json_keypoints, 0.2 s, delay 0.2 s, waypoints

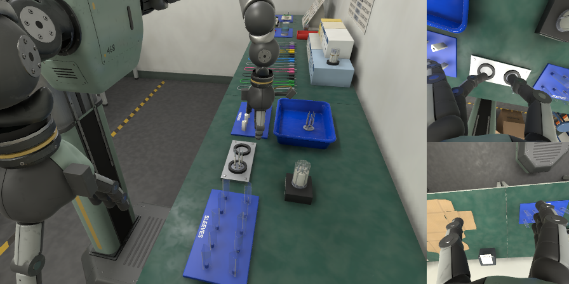R 333 -512 269, 0 0 -100, 0 100 0, 126, tips 0 -75 145, 23 74 147, 0 74 147, -23 74 147. L 512 29 119, 0 0 -100, 19 -98 0, 36, tips 0 27 145, 23 -99 132, 0 -26 146, -23 -99 132. Base. Camera 560 -671 568, -21 79 -58, 97 24 -3
{"right": {"points": [333.8, -511.9, 389.3, 333.4, -584.7, 269.2, 333.5, -438.6, 269.4], "thumb": [0.0, -75.3, 145.1], "index": [23.0, 73.6, 146.7], "middle": [0.0, 73.6, 146.7], "ring": [-23.0, 73.6, 146.7]}, "left": {"points": [512.0, 29.5, 238.8, 516.9, 2.0, 118.8, 506.4, 56.7, 118.8], "thumb": [0.0, 27.0, 144.8], "index": [23.0, -99.3, 132.1], "middle": [0.0, -26.4, 146.2], "ring": [-23.0, -99.3, 132.1]}, "base": [0.0, 0.0, 0.000]}

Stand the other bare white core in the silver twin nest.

{"right": {"points": [333.5, -511.7, 389.4, 333.3, -584.6, 269.3, 333.5, -438.5, 269.5]}, "left": {"points": [559.8, 95.8, 238.5, 567.0, 71.7, 117.9, 556.9, 126.7, 119.3], "thumb": [0.0, 27.8, 144.7], "index": [23.0, -103.3, 128.1], "middle": [0.0, -27.8, 146.1], "ring": [-23.0, -103.3, 128.1]}, "base": [-0.1, -0.1, 0.000]}
